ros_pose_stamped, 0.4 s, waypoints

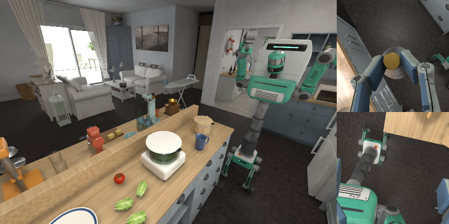R 473 -202 673, 0 0 -100, 0 -100 0, 116. L 331 569 455, 55 -21 -81, -36 -93 0, 23. Base. Camera 1868 146 804, -69 -58 -44, -66 75 3
right_pose: {position: {x: 0.4728, y: -0.2020, z: 0.6727}, orientation: {x: 1.000, y: 0.000, z: -0.001, w: 0.001}}
right_gripper: {position: 0.1160}
left_pose: {position: {x: 0.3306, y: 0.5686, z: 0.4550}, orientation: {x: 0.935, y: -0.174, z: 0.303, w: 0.056}}
left_gripper: {position: 0.0225}
base: {forward: 0.0000, left: 0.0000, turn_left: 0.000}

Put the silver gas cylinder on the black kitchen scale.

right_pose: {position: {x: 0.4724, y: -0.2032, z: 0.6727}, orientation: {x: 1.000, y: 0.000, z: -0.001, w: 0.000}}
left_pose: {position: {x: 0.3299, y: 0.5677, z: 0.4574}, orientation: {x: 0.935, y: -0.174, z: 0.304, w: 0.056}}
left_gripper: {position: 0.0000}
base: {forward: 0.0001, left: 0.1013, turn_left: -0.001}
